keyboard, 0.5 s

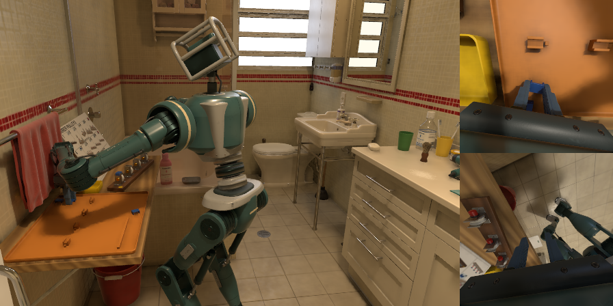R -299 451 1597, 1 97 -24, 100 0 3, 34. L -627 571 1159, 0 100 0, -5 0 -100, 26. Base. Camera 590, 0 30 95, 100 -2 0

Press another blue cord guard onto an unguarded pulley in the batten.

L> d22 r50 w38 i2 e1 x9
